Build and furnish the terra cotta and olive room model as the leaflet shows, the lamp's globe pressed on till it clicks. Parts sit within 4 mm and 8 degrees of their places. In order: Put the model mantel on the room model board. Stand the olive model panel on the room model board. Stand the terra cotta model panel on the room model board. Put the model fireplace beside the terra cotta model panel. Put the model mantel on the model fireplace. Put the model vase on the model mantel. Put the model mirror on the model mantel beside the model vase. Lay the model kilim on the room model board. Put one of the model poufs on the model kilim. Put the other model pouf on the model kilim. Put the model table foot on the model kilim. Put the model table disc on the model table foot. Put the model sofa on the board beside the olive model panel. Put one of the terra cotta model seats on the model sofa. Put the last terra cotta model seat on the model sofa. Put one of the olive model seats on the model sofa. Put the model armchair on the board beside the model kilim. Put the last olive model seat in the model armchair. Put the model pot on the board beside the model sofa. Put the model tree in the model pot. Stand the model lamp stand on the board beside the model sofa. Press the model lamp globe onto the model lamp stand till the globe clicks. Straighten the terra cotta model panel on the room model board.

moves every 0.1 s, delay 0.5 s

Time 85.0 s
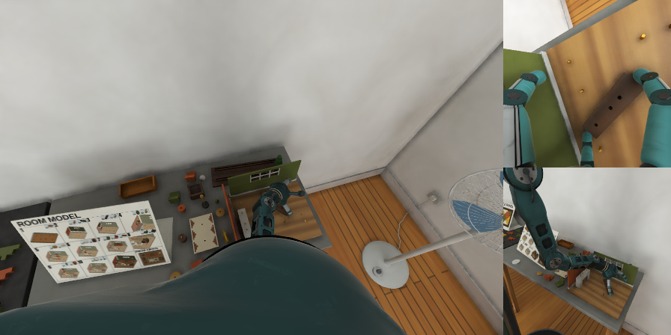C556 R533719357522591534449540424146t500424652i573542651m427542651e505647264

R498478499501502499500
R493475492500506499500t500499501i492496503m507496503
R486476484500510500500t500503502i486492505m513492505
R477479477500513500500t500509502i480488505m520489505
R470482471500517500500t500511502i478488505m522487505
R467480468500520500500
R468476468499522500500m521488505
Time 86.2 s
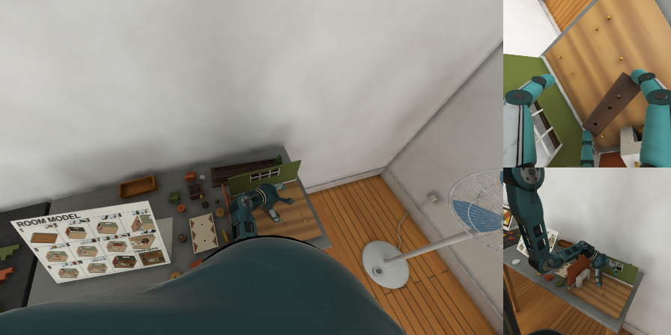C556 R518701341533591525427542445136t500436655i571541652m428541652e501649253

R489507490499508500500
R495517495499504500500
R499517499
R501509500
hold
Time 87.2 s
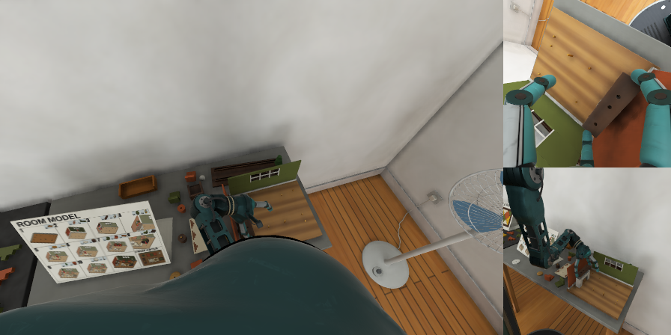C556 R503694325540591512412541475135t500437655i571541652m428541652e496648256

R498504501500501504500
R498504501500501504500
R499504501
R500504501
R500504500
R500505500
R500505499
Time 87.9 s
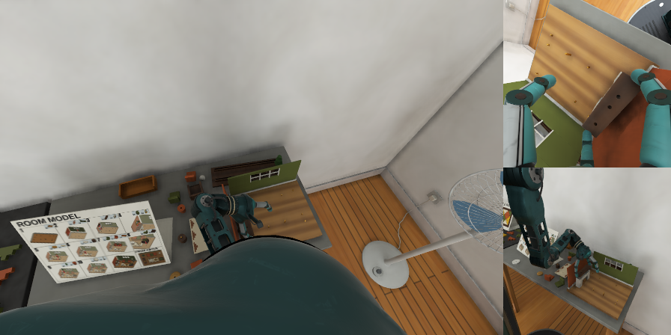C556 R502695325536593511411538476135t500437655i571541652m428541652e497648257

R500500500
R501499500
R501500500
hold
hold
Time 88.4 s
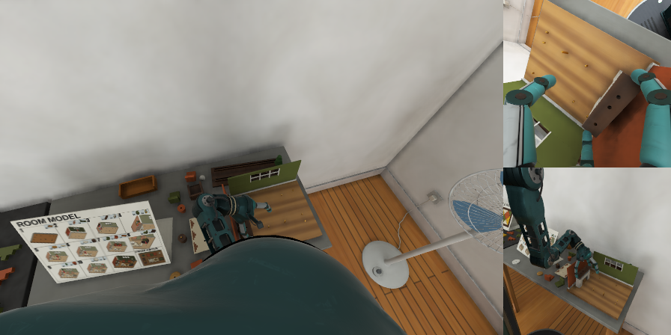C556 R502697326535593511410537476135t500437655i571541652m428541652e496648257

hold
hold
hold
hold
hold
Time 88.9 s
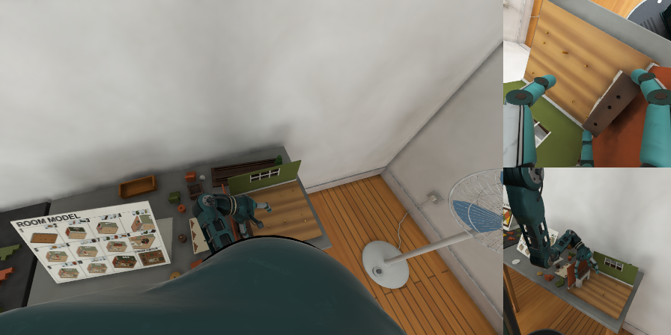C556 R502697326535593511410537476135t500437655i571541652m428541652e497648257

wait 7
R501501498
R501502497
R501502497
R501500499
R502500500
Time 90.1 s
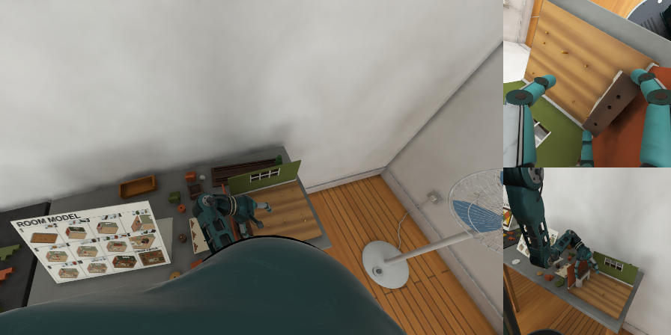C556 R502697326535593511410537476135t500437655i571541652m428541652e497648257

R502500501
R501500501
R500500502
R499500502
R498500501
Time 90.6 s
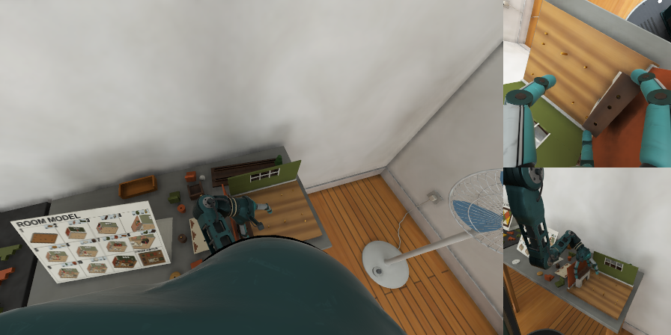C556 R502698325535593511410537476135t500437655i571541652m428541652e497648256

hold
R498500500
R499500499
hold
R501500499
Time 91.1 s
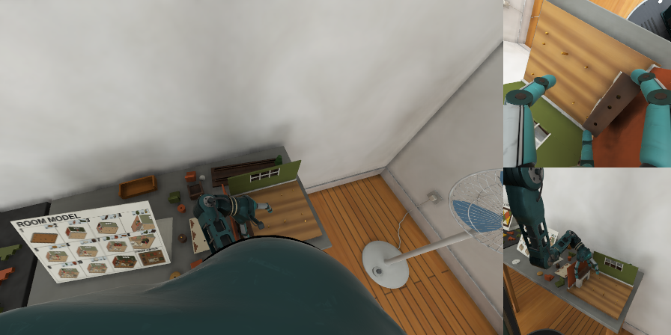C556 R502698325535593511410537476135t500437655i571541652m428541652e497648256

R501500498
R502500499t500501500i479488504m520488504
Rt500502500i481489503
R500501501
R499503502
